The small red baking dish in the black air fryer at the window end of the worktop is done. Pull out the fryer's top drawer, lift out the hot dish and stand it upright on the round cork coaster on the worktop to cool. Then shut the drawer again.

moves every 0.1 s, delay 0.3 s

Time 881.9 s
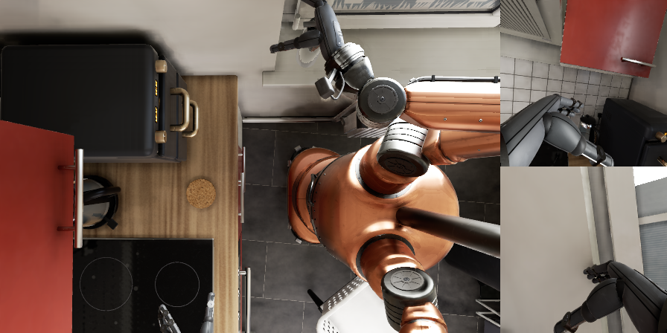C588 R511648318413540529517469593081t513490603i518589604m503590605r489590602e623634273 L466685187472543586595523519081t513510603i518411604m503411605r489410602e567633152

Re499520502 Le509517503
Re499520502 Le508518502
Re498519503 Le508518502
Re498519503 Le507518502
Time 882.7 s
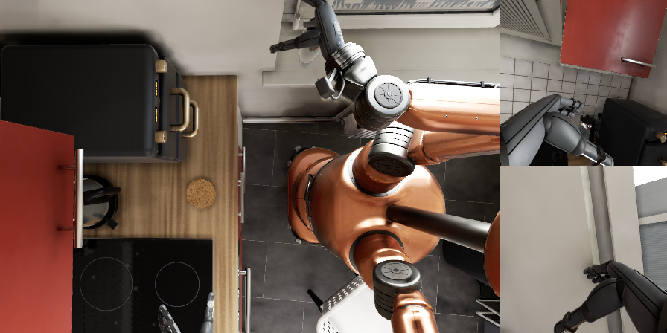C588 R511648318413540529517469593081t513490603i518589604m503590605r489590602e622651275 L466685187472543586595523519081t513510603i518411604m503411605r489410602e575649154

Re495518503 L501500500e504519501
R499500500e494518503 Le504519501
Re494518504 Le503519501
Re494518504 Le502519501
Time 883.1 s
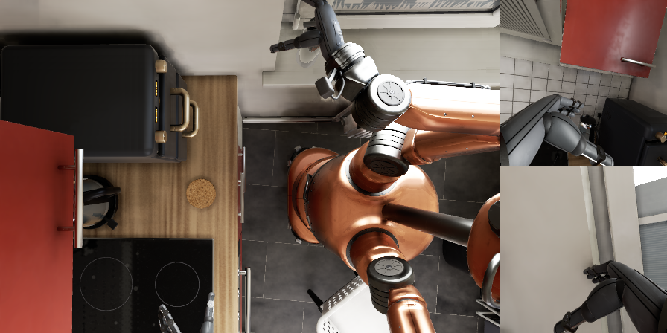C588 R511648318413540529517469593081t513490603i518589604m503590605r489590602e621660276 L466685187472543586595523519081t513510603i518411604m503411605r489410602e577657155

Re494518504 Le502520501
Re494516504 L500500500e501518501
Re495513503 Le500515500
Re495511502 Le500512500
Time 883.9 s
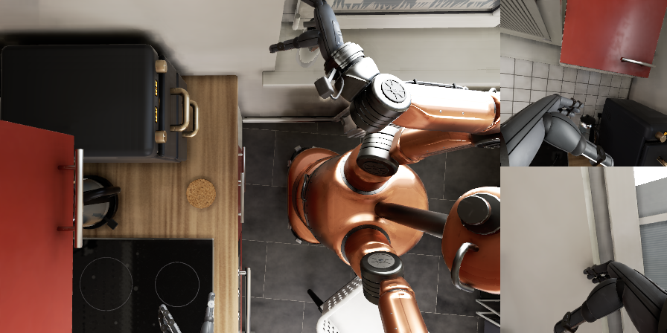C588 R511648318413540529517469593081t513490603i518589604m503590605r489590602e615674280 L466685187473543586595523519081t513510603i518411604m503411605r489410602e579673155

hold
hold
hold
hold
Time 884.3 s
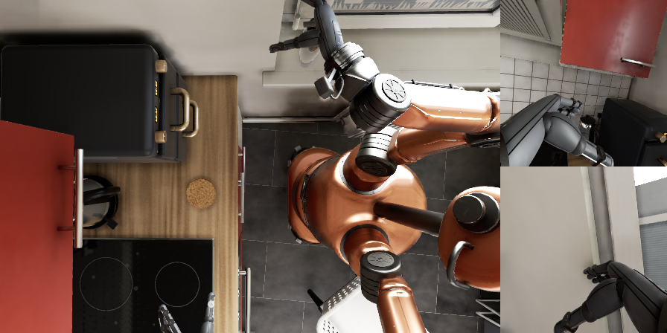C588 R511648318413540529517469593081t513490603i518589604m503590605r489590602e614676280 L466685187472543586595523519081t513510603i518411604m503411605r489410602e579676156

R498509494503496499500t500505501i500495501m500494500r500494500
R495519488506491497500t500512501i500488501m500488500r500488500
R494525484507488495500t500511501i500487501m500488500r500488500
R493528482508486495500t500512500i500489500m500488500r500489500
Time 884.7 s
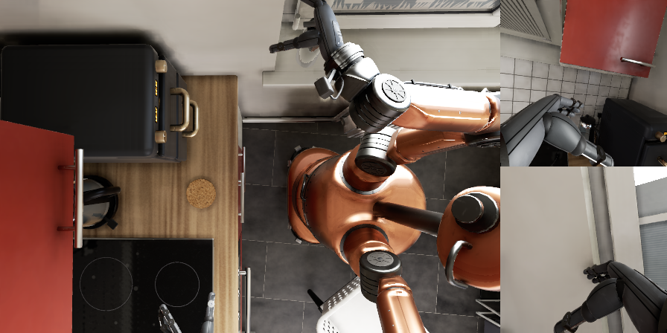C588 R511649318413540529516468593081t513490603i518589604m503590605r489590602e614676280 L466685187472543586595523519081t513510603i518411604m503411605r489410602e579676156

R491530482509485495500t500511500i500489500m500488500r500488500
R489531483509485495500t500512500i500489500m500488500r500488500
R487531485509486494500t500503500i500497500m500495500r500494500
R486531487509486494500t501512499i500495499m500497499r500495500
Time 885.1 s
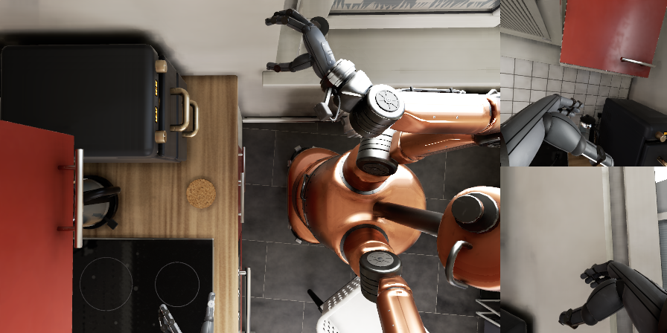C588 R507660310411543517496456590059t513503605i518574606m503575605r490576602e621679281 L466685187473543586595523519081t513510603i518411604m503411605r489410602e579676156

R485531489509485495500t500503500i500496500m500496500r500496500
R483531491508485495500t500504500
R482531492508486495500t500507499i500495500m500497500
R480531494509486495500t502524494i500486497m500493498
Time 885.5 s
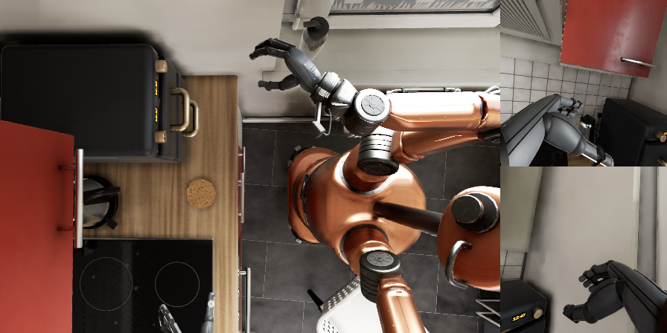C588 R502672304413548506476447581044t513511605i518567605m503567605r490567602e624681283 L466685187473543586595523519081t513510603i518411604m503411605r489410602e579676156

R479530496509485494500t500507499i500495499m500497499
R478530498509485494500t499494501i500503500m500500501
R477530500509485495500
R476529501509485495500i500506501
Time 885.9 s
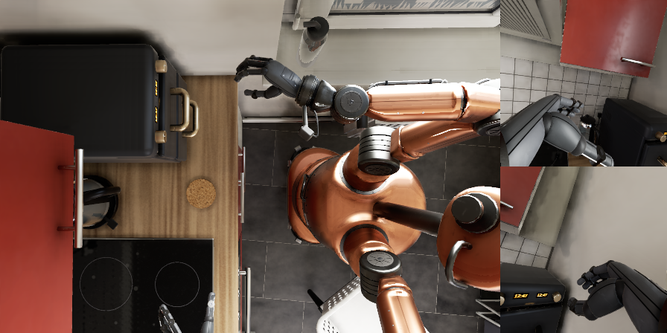C588 R493688300418556493453438563018t514527602i518556604m503561604r490563602e621681287 L466685187472543586595523519081t513510603i518411604m503411605r489410602e579676156

R476528502509486495500m500501500
R476527503509486495500
R476526503509486495500
R476526503509486495500
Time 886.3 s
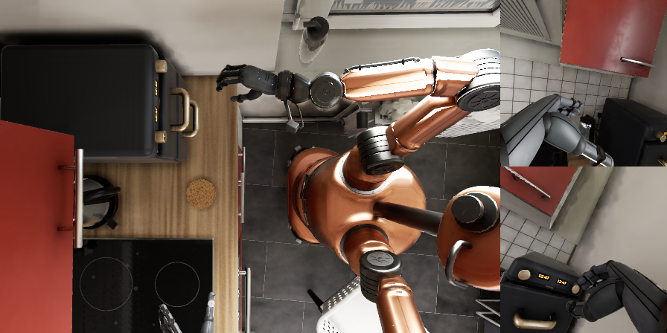C588 R484700299424563484437436544032t512518604i518562605m503562606r490563602e611681300 L466685187472543586595523519081t513510603i518411604m503411605r489410602e579676156

R477526503509487495500
R478526502508487495500
R477527500507489496500
R476529498505492497500
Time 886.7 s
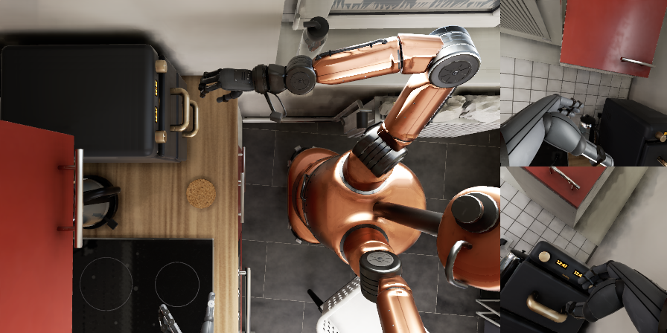C588 R472714300435573477424437517034t512516604i518563605m503563605r490563602e598684314 L466685187472543586595523519081t513510603i518411604m503411605r489410602e579676156

R480526496503496498500
R486520495
R492512496500500500500
hold
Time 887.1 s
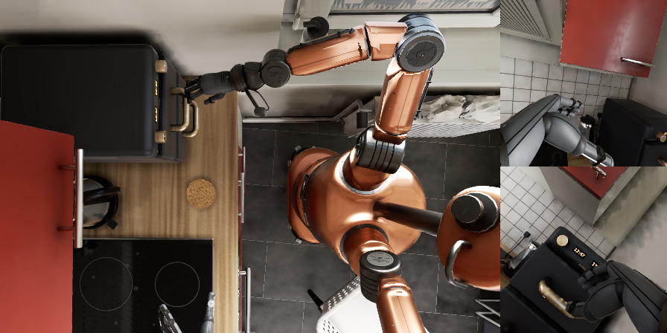C588 R462726300443578475419441500034t512516604i518563605m503563605r490563602e585691323 L466685187472543586595523519081t513510603i518411604m503411605r489410602e579676156

hold
hold
hold
hold
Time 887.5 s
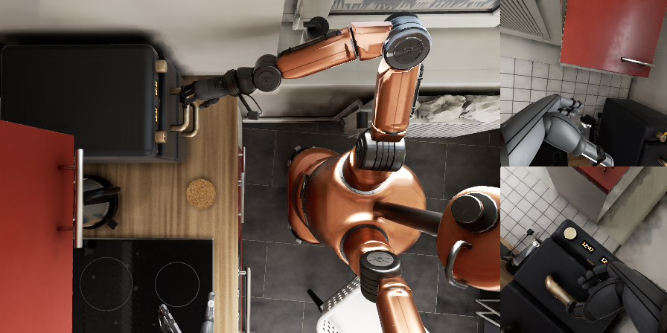C588 R459731299443579476419441499034t512516604i518563605m503563605r490563602e579693326 L466685187472543586595523519081t513510603i518411604m503411605r489410602e579676156

hold
R500499501
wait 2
R496505497
R492511495
R489514494
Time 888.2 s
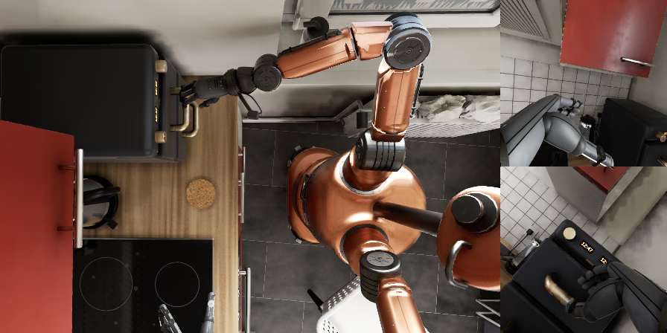C588 R459731299443579476419441499034t512516604i518563605m503563605r490563602e579693326 L466685187472543586595523519081t513510603i518411604m503411605r489410602e579676156

R489514495
R491512495
R493509496
R496505498
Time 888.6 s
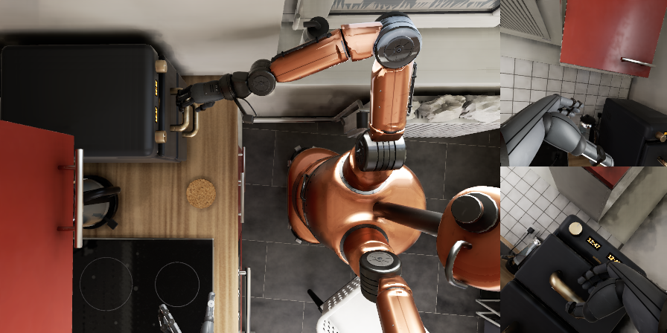C588 R456735297443579475419441500034t512516604i518563605m503563605r490563602e575695327 L466685187472543586595523519081t513510603i518411604m503411605r489410602e579676156

hold
hold
hold
Rt500512500i500488500m500488500r500488500
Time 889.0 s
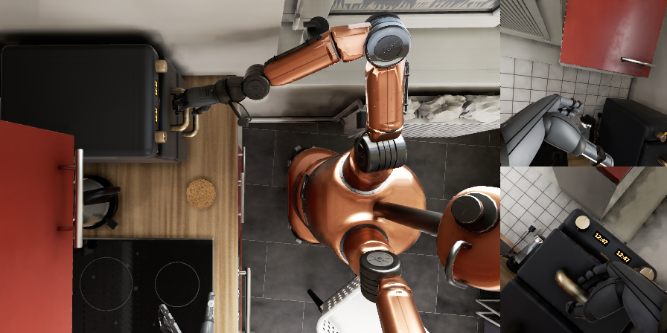C588 R453739296443579475419441499034t512516604i518563605m503563605r490563602e570697328 L466685187472543586595523519081t513510603i518411604m503411605r489410602e579676156

hold
Rt500507500i500493500m500494500r500494500
Rt501511497i500495498m500498498r500495499
Rt503525490i499488495m500494497r500495498
Rt505536480i499480491m501489495r501494498
R502499500t505536479i499479490m501489495r501493498
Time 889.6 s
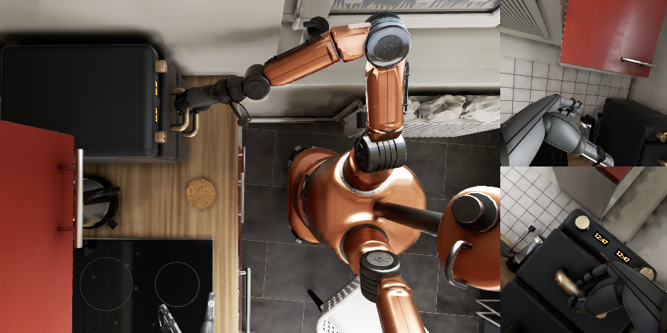C588 R453739296443579475419441499017t512524605i518554606m503554606r489554603e570697328 L466685187472543586595523519081t513510603i518411604m503411605r489410602e579676156

R506499500t506537479i499478490m501488495
R514499499500500499500t505536480m500487495
R524498499500500497500t505535480i498477490r500492497
R535498499500500495500i496478491
R541499499500500495500t504533482i496480492m500489495
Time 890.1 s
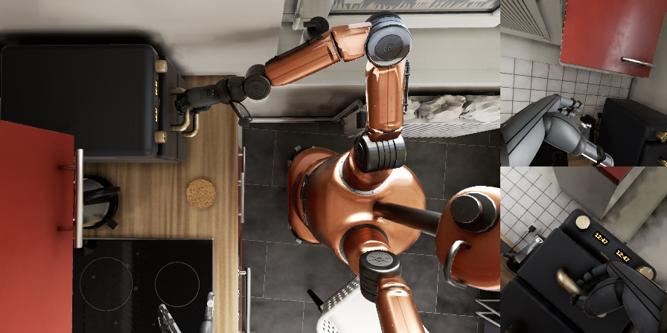C588 R454739296443579476419441499014t513528604i519554605m504554605r490554603e571697328 L465685187473543586595523519081t513510603i518411604m503411605r489410602e579676156

R545499499500500494500t504531485i495483493m500490496r501494498
R546499499500499493500t503529487i494485494m500492497r501495498
R546500500500500494500t504525489i499486495m500493497
R547500500499500494500t504524490i500487495r501496499
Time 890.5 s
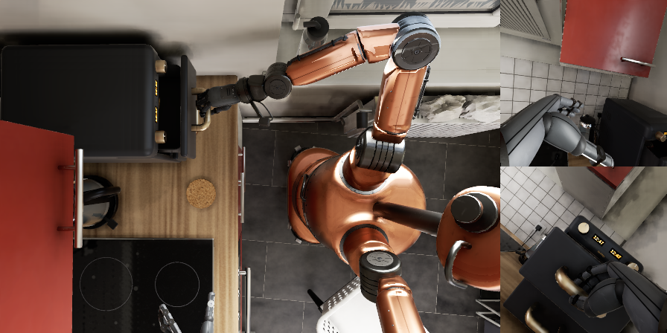C588 R470739296448582476415447499014t512526604i521552605m503553605r489553602e583692325 L466685187473543586595523519081t513510603i518411604m503411605r489410602e579676156

R547500500499500493500t504523490 L501499500
R546500500500500493500t504524490
R542500500500500494500t505526489i499486495
R535500500500500494500t506530486i499484494m501492497r500495498
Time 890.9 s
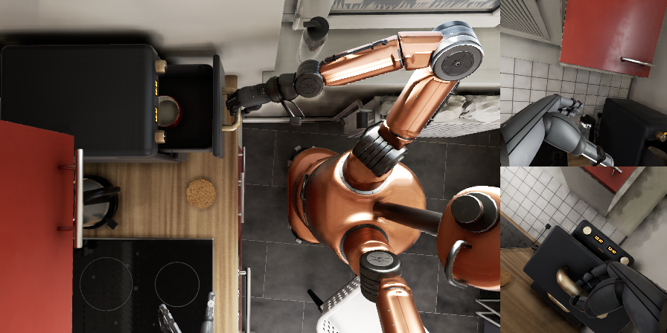C588 R488739296455586476412453499014t511526604i519553605m503553605r490553602e603689318 L466685187473543586595523519081t513510603i518411604m503411605r489410602e579676156

R527500500500500495500t506532485m501491497
R517500500t506532484i498484494
R509500500
hold
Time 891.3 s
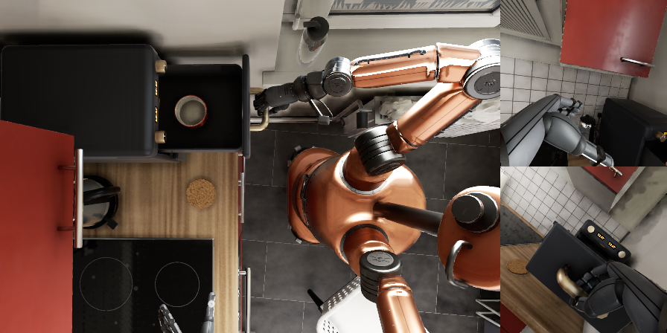C588 R508739296463590476408462499014t511526604i519552604m503553605r490553602e620689309 L466685187473543586595523519081t513510603i518411604m503411605r489410602e579676156

R501499500500500499500t507531485m500492497r500496499
hold
hold
Rt504518494i500492497m501496498r500498499
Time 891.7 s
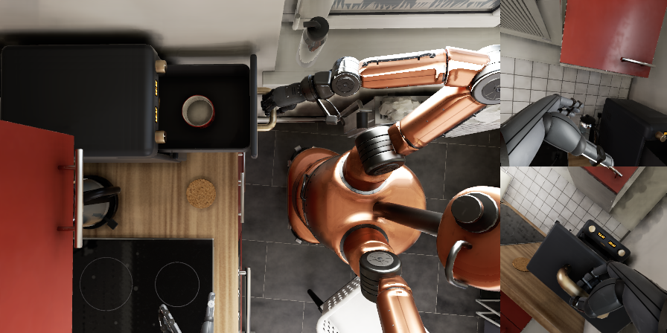C588 R511739296464590476407463499014t511526604i517552604m503552605r490553602e625691306 L466685187472543586595523519081t513510603i518411604m503411605r489410602e579676156

Rt500502500i500499500m500499500r500499500
R501497501500500499500t500498500i500502500m500502500r500502500
R502495501t500497499i500504500m500504500r500504500
R505488501501500498500t501491499i500510500m500509500r500506500
R507479501503500497500t501489500i500511501m500510500r500510500
R504468501504500495500t501492500i500507500m500507500r500508500
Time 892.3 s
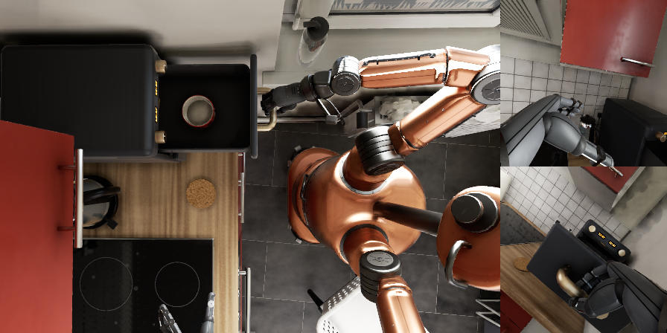C588 R511739296465590475407464499017t511524605i518553605m503553605r489553602e625690306 L466685187472543586595523519081t513510603i518411604m503411605r489410602e579676156

R499459500504500493500t501497500i500502500
R489455499505500492500
R477456499506499492500t501501500
R464466499506499492500
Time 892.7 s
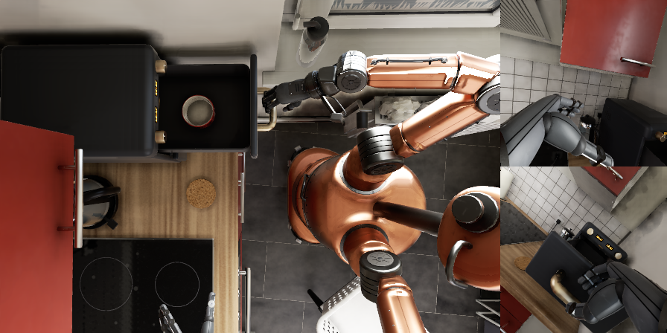C588 R513732296468592478406467498035t512515604i518563605m503562605r489561602e626688299 L466685187472543586595523519081t513510603i518411604m503411605r489410602e579676156

R454478500506499493500
R449489501506500493500
R447497501506500493500
R449507501506499493500
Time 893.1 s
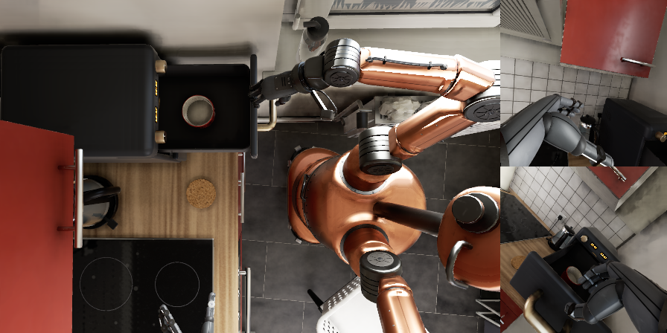C588 R504712296481597487402481495036t513515604i518563605m503564605r489564602e612679295 L466685187472543586595523519081t513510603i518411604m503411605r489410602e579676156

R452516501506499494500
R461526501504500496500
R473533501
R485530501
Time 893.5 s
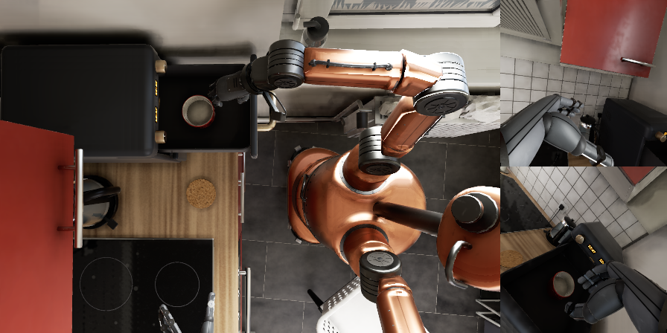C588 R482710297493600496401493492036t513515604i518563605m503564605r489564602e585675297 L466685187472543586595523519081t513510603i518411604m503411605r489410602e579676156

R493522500
R497511500
hold
hold
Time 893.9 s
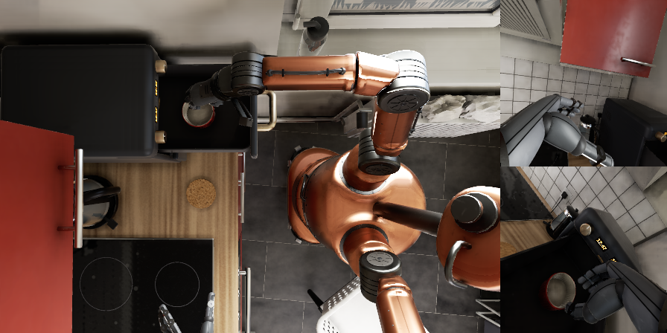C588 R469723297497600500400497492036t513515604i518563605m503564605r489564602e571677299 L466685187472543586595523519081t513510603i518411604m503411605r489410602e579676156

hold
Rt500499500i500503500
Rt500488501i500515499m500508500r500503500
Rt499472498i500532494m500521498r500514500
Rt499462490i500540487m500536492r500527496
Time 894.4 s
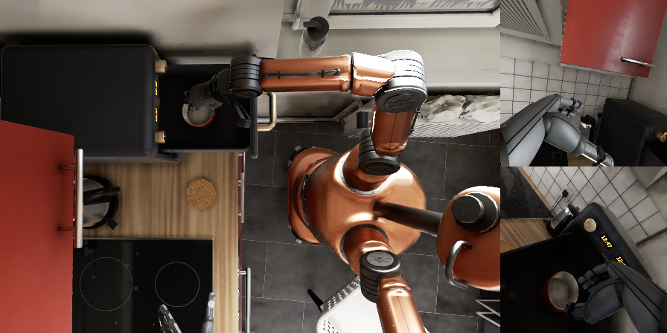C588 R468726297497600500400497492036t513515604i518563605m503564605r489564602e570678299 L466685187472543586595523519081t513510603i518411604m503411605r489410602e579676156

Rt498466486m500539486r500537490
Rt500478486i500519489r500533486
Rt501489491
Rr500510493
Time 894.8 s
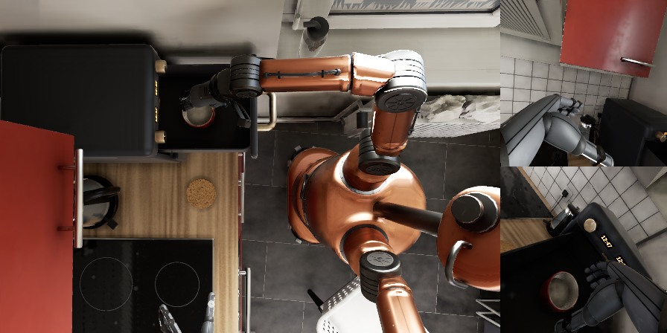C588 R468726297497600500400497492081t512485601i518598598m503590602r489583601e570678299 L466685187472543586595523519081t513510603i518411604m503411605r489410602e579676156

Rm500502499
R497504499t500504503i500495504m500496504r500496504
R490512498t500509507r500496504
R485520497t500509507i500495504m500495504r500495504
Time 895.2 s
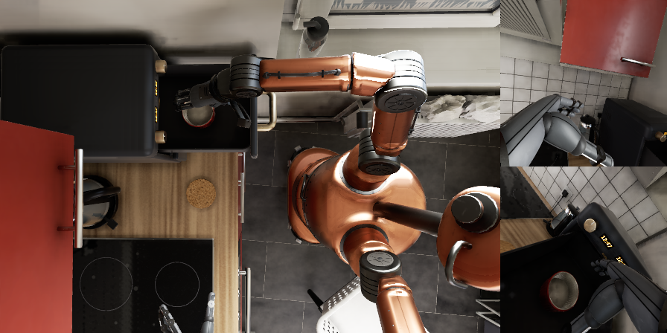C588 R468726297497600500400497492081t512469590i518610590m503610591r489609589e570678299 L466685187472543586595523519081t513510603i518411604m503411605r489410602e579676156

R482526497t500502502i500495504m500494504r500495504
R485528497i500495504m500495504r500495504
R492527498
R497523499t500504502i500495502m500497501
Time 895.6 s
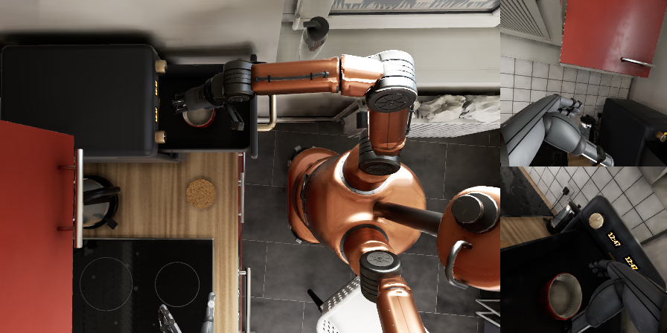C588 R464731296497600500400497492081t513476595i518605594m503606595r489606592e566679299 L466685187472543586595523519081t513510603i518411604m503411605r489410602e579676156

R499519500t500501500i500499500m500499500
R500513500t500506503i500496502m500497501
R501506500t501515507i500490504m500494502
R501501500t500502501i500501499m501500500
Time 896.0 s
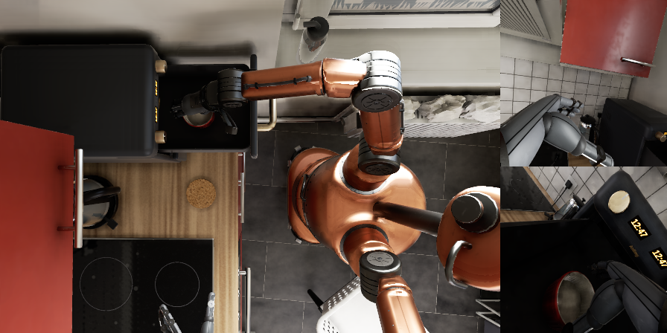C588 R460743295497600500400497492081t513475595i518600598m503601599r489602596e560681300 L466685187472543586595523519081t513510603i518411604m503411605r489410602e579676156

Rt500509504i500497502m500498501
Rt500493497i500507497m500504499
Rt500502502i500493505m500490506r500487506
Rt500505503i500491505
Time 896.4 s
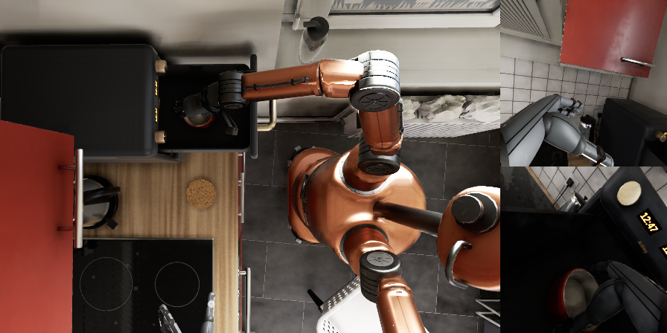C588 R460746295497600500400497492081t513485600i518595599m504597600r489601596e560681300 L466685187472543586595523519081t513510603i518411604m503411605r489410602e579676156

Rt500508504i500489506m500488505r500488505
Rt500507503i500488503m500489501r500490502
Rt500505501i500502499m500492500r500487501
Rt500515503i500494501m500496500r500497500
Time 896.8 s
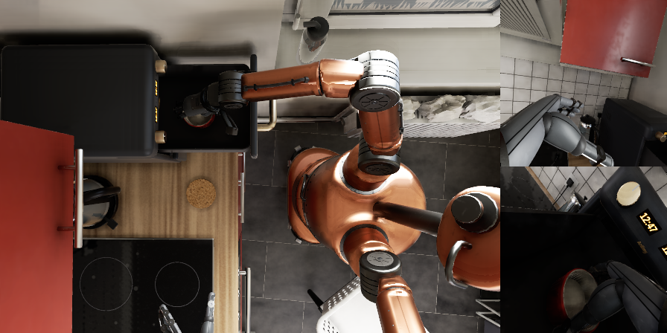C588 R460746295497600500400497492081t513487602i518590603m504590605r489591601e560681300 L466685187472543586595523519081t513510603i518411604m503411605r489410602e579676156

Rt500534503i500488502m500493501
Rt501547499i499477503m500488501r501502500
R500494500t500543499i499478503m500486501r501495501
R501483500t501547497i499470502m500477499r501489502
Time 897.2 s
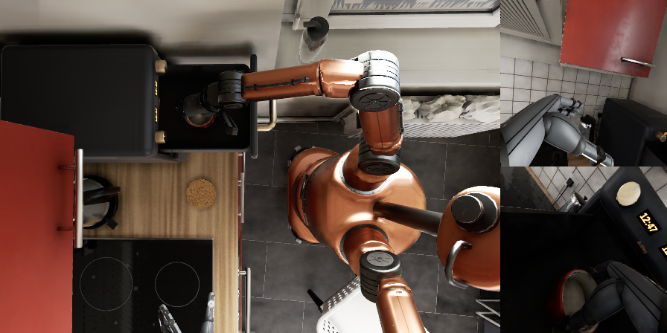C588 R460746295497600500400497492081t513488602i518588604m503586605r489583602e560681300 L466685187472543586595523519081t513510603i518411604m503411605r489410602e579676156

R504469500m500476499
R510457500
R514451498t500548497i499472502m501478499r501491501
R516450497
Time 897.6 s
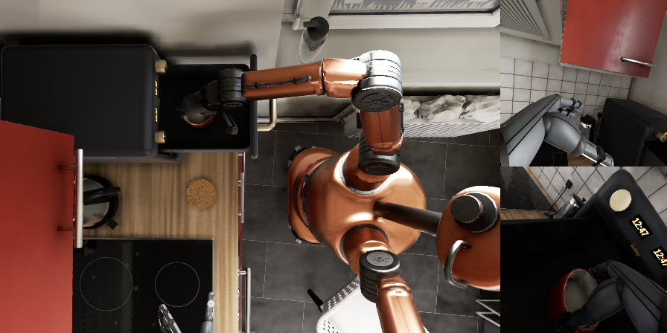C588 R460743295497600500400497492081t513494604i518587604m503588605r489586602e561681300 L466685187473543586595523519081t513510603i518411604m503411605r489410602e579676156

R515453489500501500500
R513459476500502500500
R509471462500503500500
R504485453500504500500
